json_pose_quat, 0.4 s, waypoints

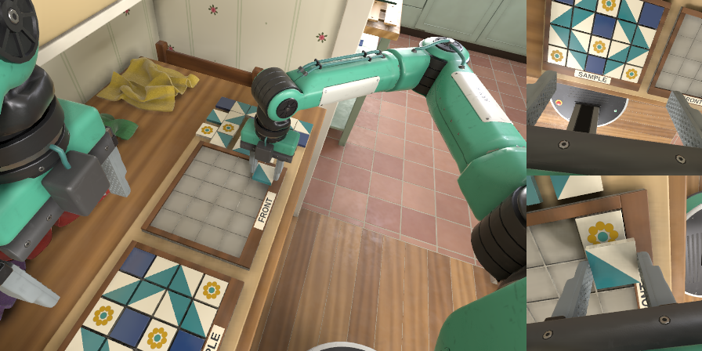R 454 -422 905, -1 0 -100, -100 8 1, 45. L 577 -82 1154, 0 0 -100, 0 -100 0, 110. Base. Camera 399 15 1435, 8 -62 -78, -96 -25 9
{"right": {"position": [0.454, -0.422, 0.905], "rotation": [0.002, 0.678, -0.735, -0.004], "gripper": 0.045}, "left": {"position": [0.577, -0.082, 1.154], "rotation": [0.001, -1.000, 0.000, 0.001], "gripper": 0.110}, "base": [0.000, 0.000, 0.000]}

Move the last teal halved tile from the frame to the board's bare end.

{"right": {"position": [0.415, -0.517, 0.904], "rotation": [0.003, 0.677, -0.736, -0.004], "gripper": 0.040}}
